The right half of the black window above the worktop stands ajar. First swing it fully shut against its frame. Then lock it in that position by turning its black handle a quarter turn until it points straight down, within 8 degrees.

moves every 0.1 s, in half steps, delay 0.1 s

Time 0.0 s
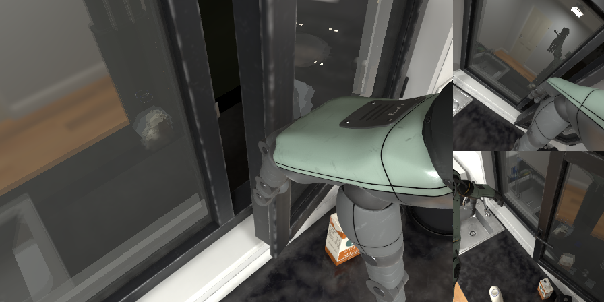C548 R516573295498600498437500577115t519487648i527625649m505626650r484626645e593581266

hold
R500496500e500496500
R500484500e500484500
R500468500e500468500
R502454501e512444499
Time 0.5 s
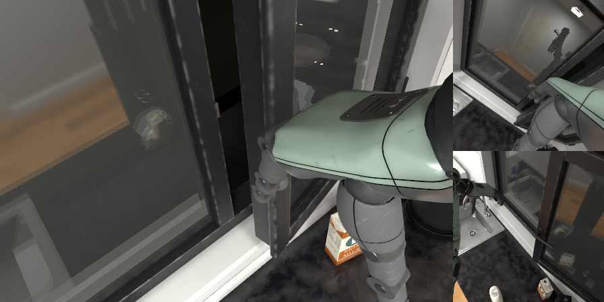C548 R516569295498600498437500577115t519487648i527625649m505626650r484626645e594577266

R502446501e521432497
R502446501e512442499
R500452500e500456500
R497456501e498460499
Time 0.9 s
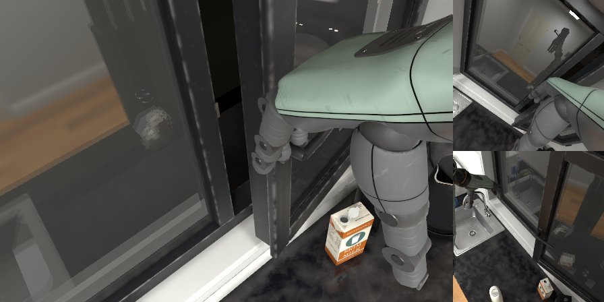C548 R517558295498600498437500577115t519487648i527625649m505626650r484626645e597564266

R496456500e498458499
R498456499e500458500
R501464498e486474502
R502476501e474498503
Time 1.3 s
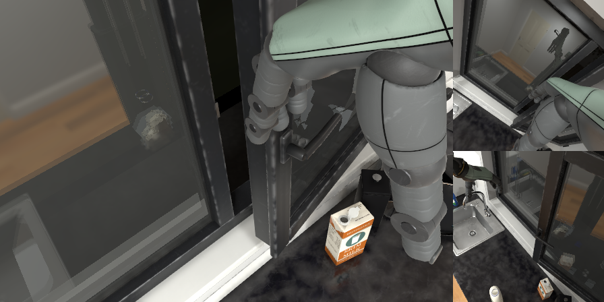C548 R517549294498600498437500577115t519487648i527625649m505626650r484626645e595555266

Re484506501
R497502501
hold
hold
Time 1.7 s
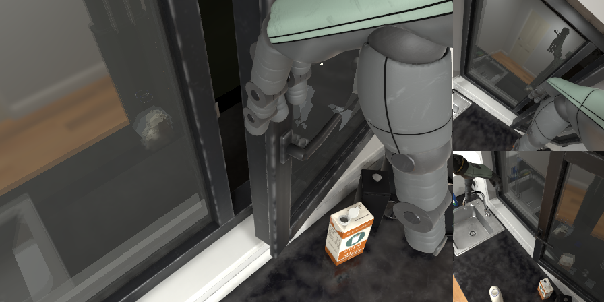C548 R516548295498600498437500577115t519487648i527625649m505626650r484626645e593556266

hold
R485512513507500503500
R466530526514500509500
R457542531515500509500
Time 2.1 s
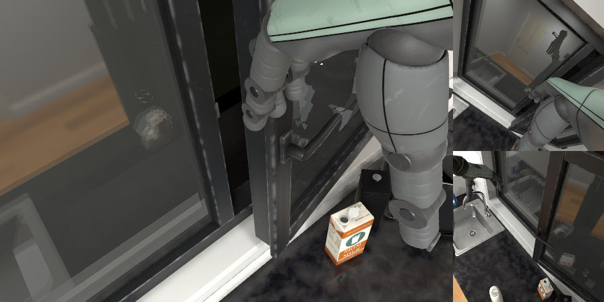C548 R513551297495600503437494577115t519487648i527625649m505626650r484626645e588564267

R461546531515500509500
R473546529515500509500
R487546527516500512500
R493548523516500512500
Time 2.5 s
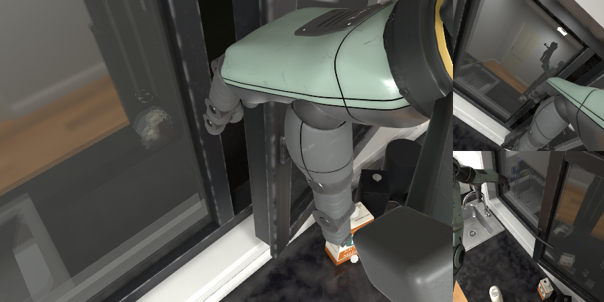C548 R506561304486598515438479575115t519487648i527625649m505626650r484626645e578585268

R494554522515500511500
R500558520515500511500
R507560519515500511500
R515564516515500511500
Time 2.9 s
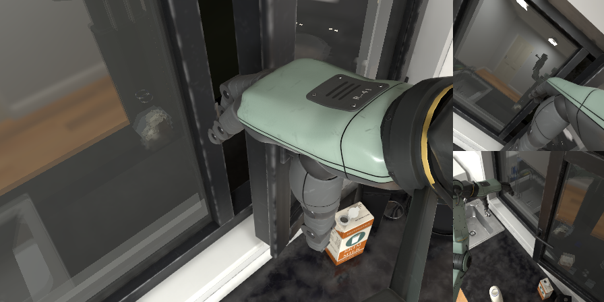C548 R506573309477594526440465572115t519487648i527625649m505626650r484626645e573609269

R524568515514500513500
R527572517514500513500
R529574518516500512500
R530578516516500514500
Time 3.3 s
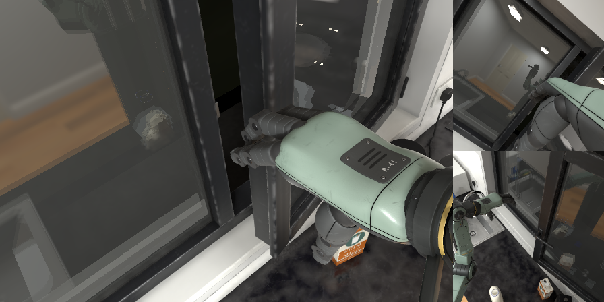C548 R511588313466587537445450566115t519487648i527625649m505626650r484626645e574636269

R533580513516500514500
R535580514514498513500
R535580514514498513500
R537578520514498513500
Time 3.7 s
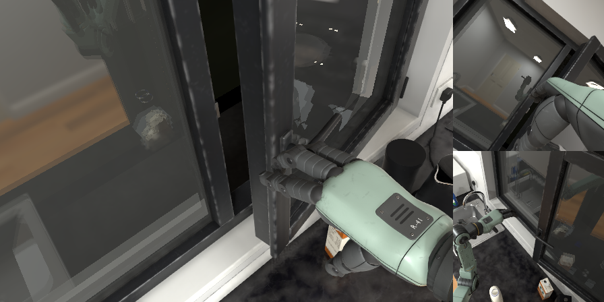C548 R518606317456577546450436559115t519487648i527625649m505626650r484626645e583664270

R538576522514498513500
R540574528514498513500
R541572535514496513500
R545572541514494513500
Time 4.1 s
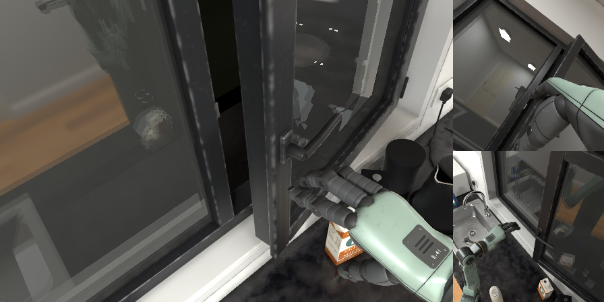C548 R527621323447566553456425550115t519487648i527625649m505626650r484626645e600687272

R550572550512492512500
R553570558512492512500
R551566566509492513500
R548562573507490512500
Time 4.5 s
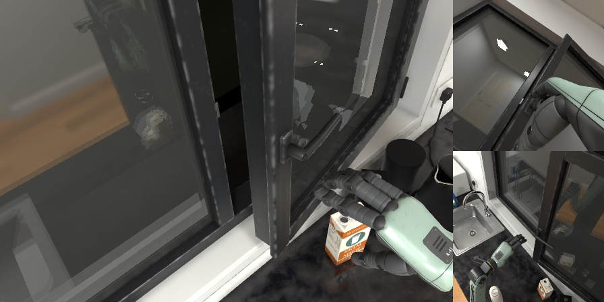C548 R538636336438556555461417540115t519487648i527625649m505626650r484626645e624705277

R542554581507490512500
R534548587507492512500
R525536578505494509500
R516526560504494506500
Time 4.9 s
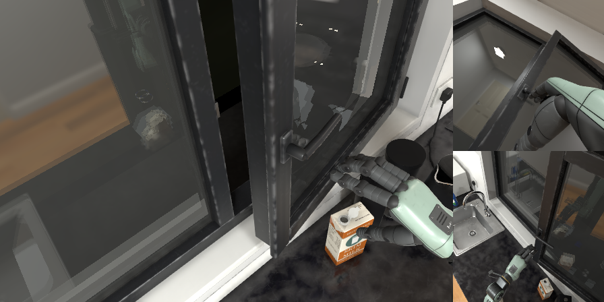C548 R545646353430548553466412533115t519487648i527625649m505626650r484626645e641712281

R506514534502498505500
R501506512501500503500
hold
hold
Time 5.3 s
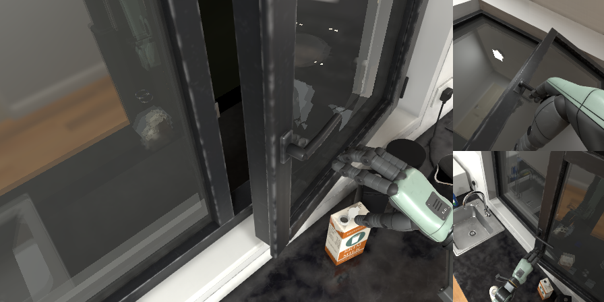C548 R546648358428545553467411532115t519487648i527625649m505626650r484626645e643712282

hold
Rt513508503i501506498m500502500
Rt551538499i502517492m500512498r499507498
Rt571574480i505533480m500537489r498514495
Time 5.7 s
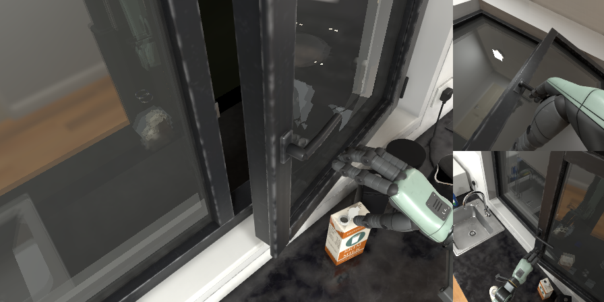C548 R546648358428545553467411532113t539498650i528631647m505630650r484628645e643712282

Rt553600455i506541469m500549477r496534483
Rt501600444i505528477m501535481r496532482
Rt476566460i503515486m501517487r496528479
Rm500508493r497515486
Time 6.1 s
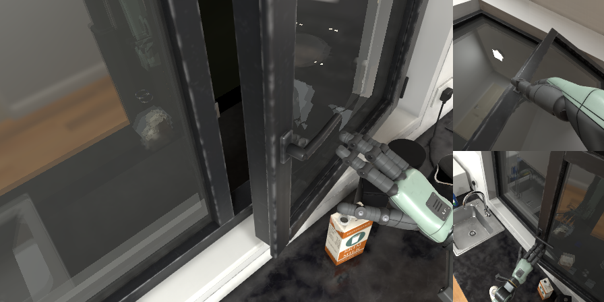C548 R546648358428545553467411532038t581615595i534666623m506677628r479665625e643712282

Rt489508496i501506493m500506494
R499500502t495503499m500504496
R486500516i500501499m500502498
R471500533
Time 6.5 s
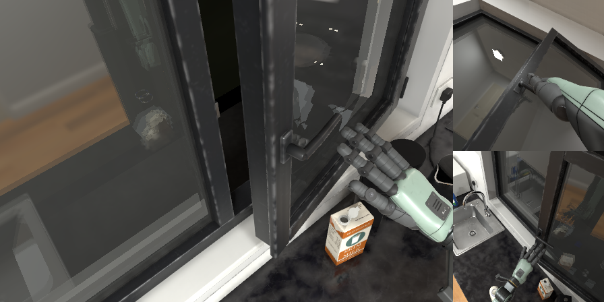C548 R545648359428545553467411532034t569624590i534669619m506684622r477673617e642712283

R463500540i500501499
R464498539t500500499i500501498
R470498530
R474500523
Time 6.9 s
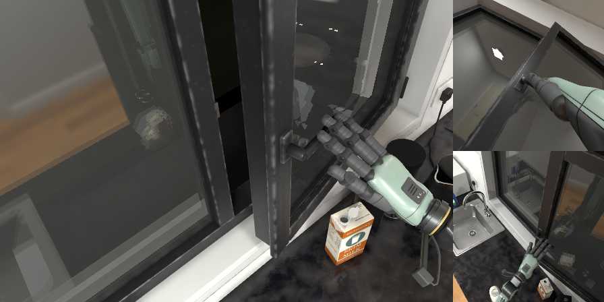C548 R537648367428545553467411532033t568624589i534669619m506684622r477673617e637708288

R471500520500504500500i500502497
R463504522498506499500
R455504530498508499500i500503496
R452504533499510497500i501503495
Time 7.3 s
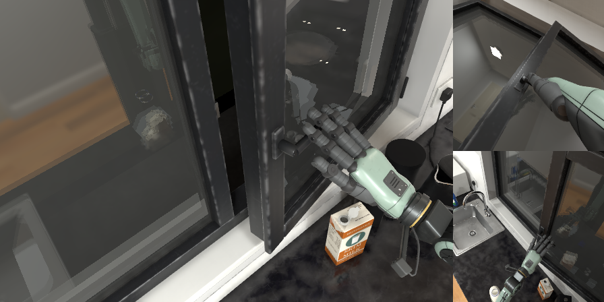C548 R530647372430545555469411533034t568624589i534670619m506684622r477673617e632705290

R453502533501510498500i501503495
R459500532500510500500i501503495
R467500529500508500500i501503495
R470500526501508498500i500503494
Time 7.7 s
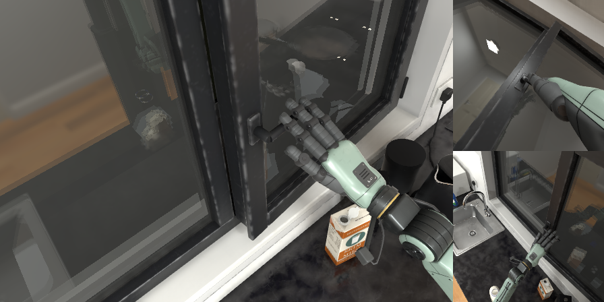C548 R521648380434545560471411535034t568624589i535671618m506684622r477673617e624699293

R474498523500508500500i500502495
R477500520500506500500
R479500517500506500500i500500499
R482500514500506500500i500500501
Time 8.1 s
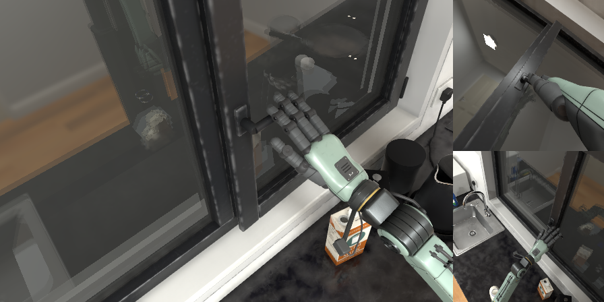C548 R516648385438546563473411537035t568624589i535673613m506684622r477674617e620695295

R485498513i500499503
R488500512500502500500i500499502
R490500511500504500500
R492500507
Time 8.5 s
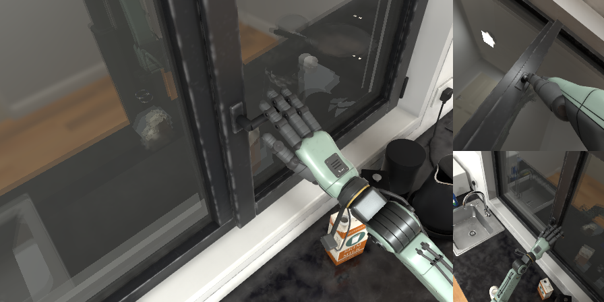C548 R513648387439546565474411538035t568624589i535672616m506684622r477674616e617693296

R490500507500502500500i500501499
R489502508i500500499r501499500
R491502509500502500500i500499500
R491500509r501499501
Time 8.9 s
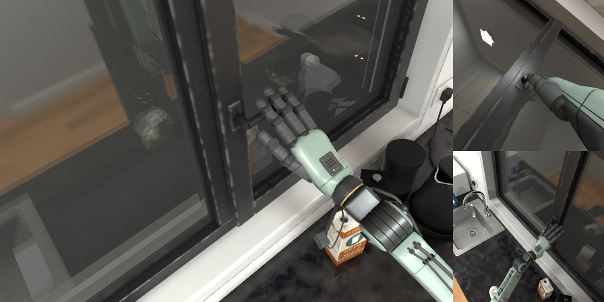C548 R511648389440545566474411538035t568624589i535672615m506684622r478673616e616692297

R489500510500502500500
R488500512r500500501
R492502507498502499500r500499502
hold
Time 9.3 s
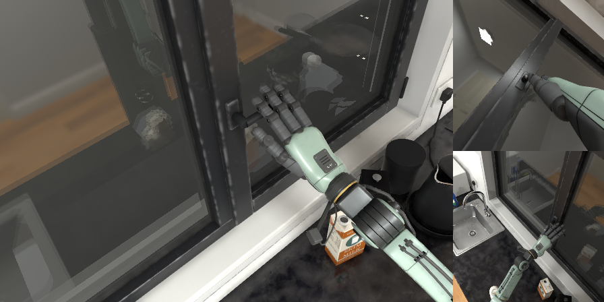C548 R509647391441545567475411538035t568624589i535672615m506684622r478675615e614690298

Rr500497503
hold
R496504503r499497503
R492512507495498506500i500499502r499498503
R484522510487498514500r499497503
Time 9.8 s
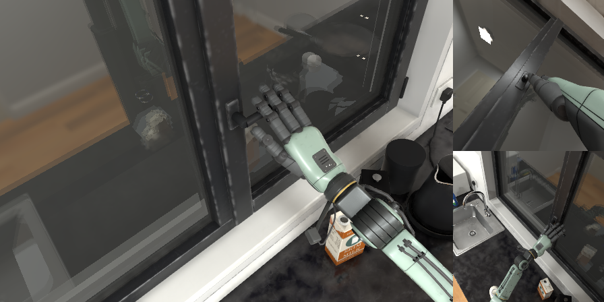C548 R509647391440544567477411538035t568624589i535672615m506684622r478675614e614689298

R477530511480498519500r499496505
R469540510474498523500i499499501
R467548504469498528500r498492510
R464554501467498529500r496489514
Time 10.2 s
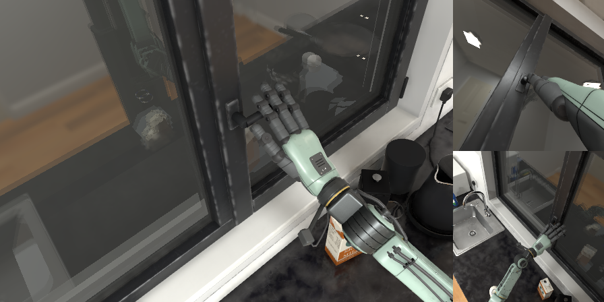C548 R504647388432539562493412547037t568624589i535672616m508687617r481682605e612688297

R460560497462498529500m497496505r495486518
R456560490461496531500m497495506
R453556487461496531500m496494507r494484521
R450552483459496532500m496493508r494482522
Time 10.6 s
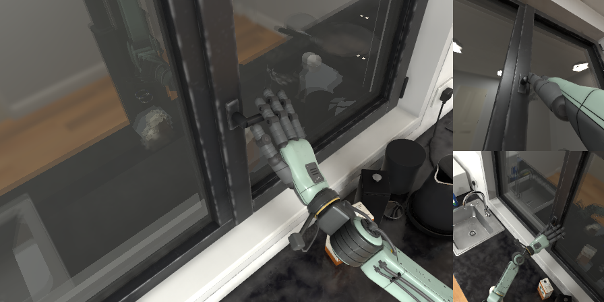C548 R499649384424534555510421561037t568624589i535672615m508687617r481683603e609687295

R449546481459494532500i499499502m496493508r493482523
R446542475460490530500m496493508r492481523
R445538472460488530500r492479524
R442536468460488530500m497493507r492479524
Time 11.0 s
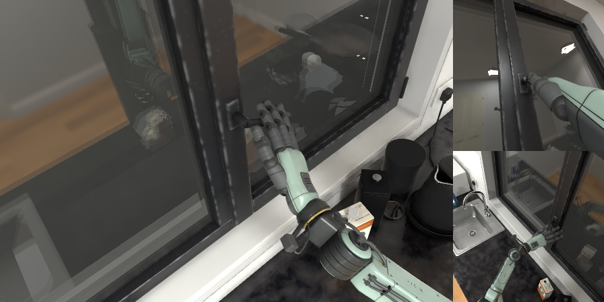C548 R494648379416527548523438575036t568624589i534673615m505685620r478681606e605685292

R439532465460488530500i500497503m498493508r493480523
R440526463461486532500m499493508r494478523
R439522460462484533500i501498502m499495506r494477524
R439516460463482531500i501498502m500494507r495475525
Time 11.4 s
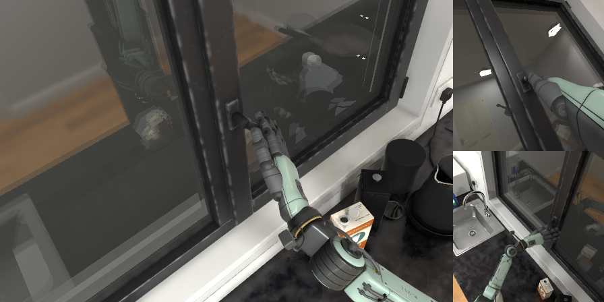C548 R489646373410517541532461586034t568624589i534672616m504683622r477678611e602682290

R439510460463482531500r496474524
R438504458465482532500m501495506r496473525
R438500458466482535500r496473524
R439494456468484536500m502496505r497474523
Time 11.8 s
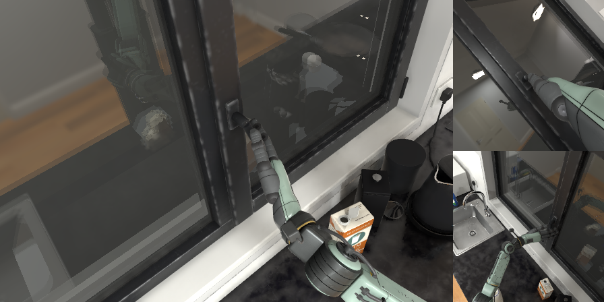C548 R485642368406505535534485593034t568624589i535672616m504683623r476674616e599680288

R442494459472484531500
R446494464478484527500m502496504
R451496468483484523500m502496504r497476520
R451498468486486520500
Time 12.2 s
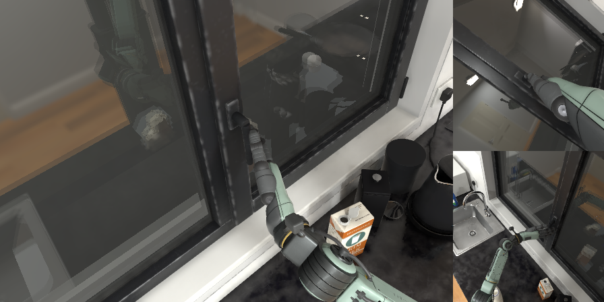C548 R482638365406495533533502594034t568624589i535672615m505682624r476672617e597678287

R453498469487486518500i500498503m502498503r498477520
R451500468488486516500m502498502
R451502468
Rm501497503
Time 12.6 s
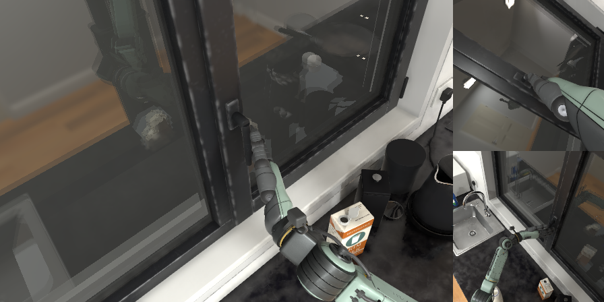C548 R482637366406492534534507594034t568624589i535672615m506682623r477674615e596677287

Ri499498503
hold
R454504467495484511500i499499502m501498502
R467504471497484507500i498497504m501499502
R485504475500486504500m500499501
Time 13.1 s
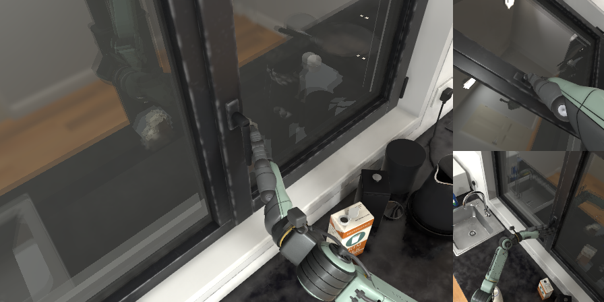C548 R483637365406492534533507594035t568624589i535674614m506682623r477674616e597678287

R508502473501488503500i499496505r498475521
R533500467503490499500i500497503m500500499r499477519
R554498455504492497500i500501499m499502498
R569496446504494495500i501502498m499502498r501485512
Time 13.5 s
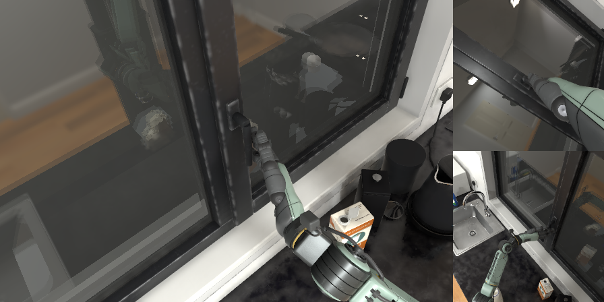C548 R489638362404495529529501596032t568624589i534669620m506682624r475664627e604687285

R571496438504496495500i501504495r501490507
R566498443505498494500i501503496r502514489
R554500455504500495500i500502498r502520483
R538500467504500497500i500499500r502518484
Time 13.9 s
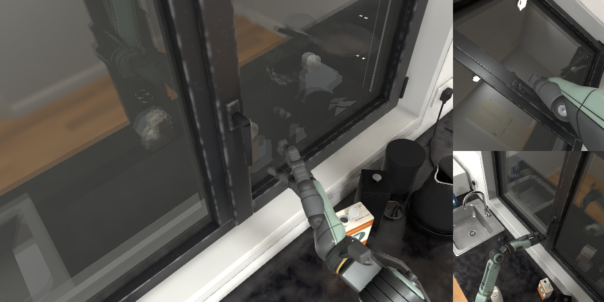C548 R504637349404499528528496596035t569624589i535673615m506683622r476659630e612697279

R519500478i500499501r501510490
R506502487i500499500
R500500496i500499500
R498500499
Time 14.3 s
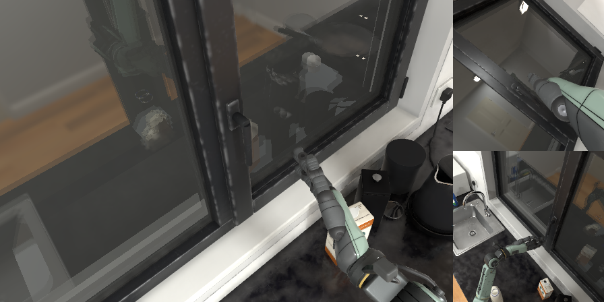C548 R508637345404500528528495596033t568624589i534669620m506683622r478673617e614698278

R498500499i500499500
Ri501505493
hold
hold
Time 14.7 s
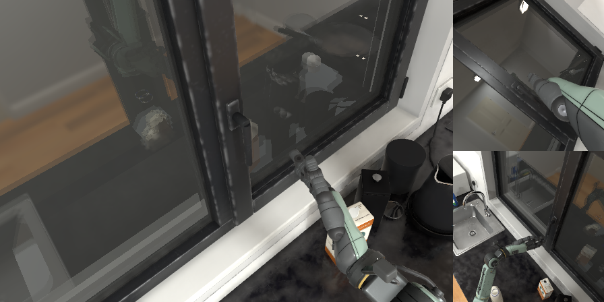C548 R507637345404500527527495596032t568624589i534667622m506683622r478673617e614698278

hold
Ri500499500
Ri500503496
hold
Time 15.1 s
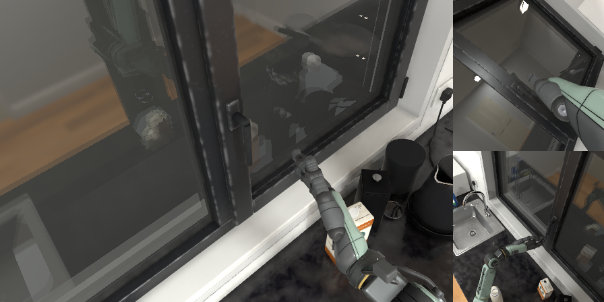C548 R507637345404500527527495596032t568624589i534666623m506683622r478673617e614698278

hold
hold
hold
hold
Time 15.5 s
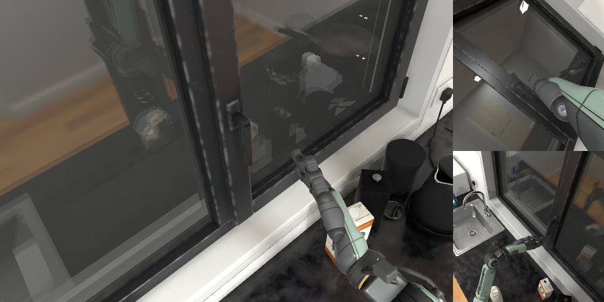C548 R507637345404500527527495596033t568624589i534668621m506683622r478673617e614698278

hold
hold
hold
hold
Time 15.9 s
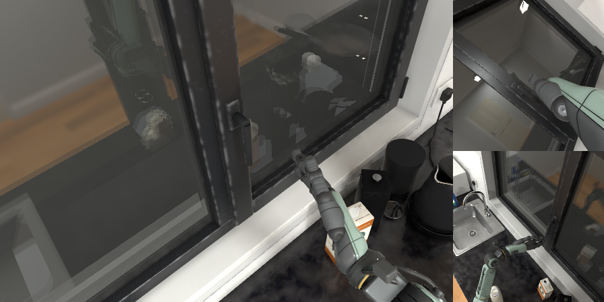C548 R507637345404500527527495596033t568624589i534668621m506683622r478673617e614698278

done
